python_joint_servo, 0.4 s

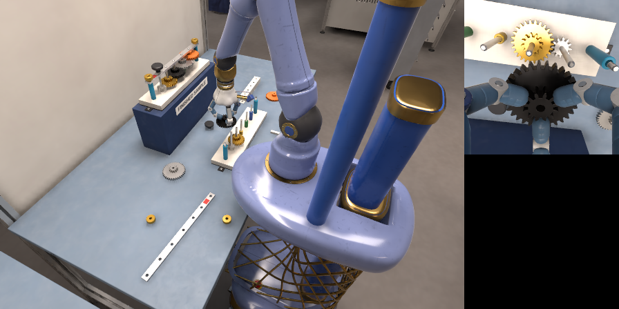R joints 14 18 -12 132 8 30 -104, 362 -142 146, 0 0 -100, 32 95 0, 28, tips 0 -23 132, 19 10 132, -19 10 132. Torso joints 590. Base. Camera -44 604 822, 32 -62 -71, -89 -45 0
arm.servo_j([0.248, 0.322, -0.217, 2.300, 0.145, 0.528, -1.822])
arm.gripper.move(0.028)
arm.move_thumb(0.000, -0.023, 0.132)
arm.move_index(0.019, 0.010, 0.132)
arm.move_middle(-0.019, 0.010, 0.132)
torso.move(0.590)
base.move(0.000, 0.000, 0.000)

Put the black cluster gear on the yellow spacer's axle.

arm.servo_j([0.452, 0.356, -0.232, 2.259, 0.150, 0.541, -2.058])
arm.gripper.move(0.013)
arm.move_thumb(0.000, -0.016, 0.128)
arm.move_index(0.009, 0.005, 0.125)
arm.move_middle(-0.008, 0.004, 0.125)
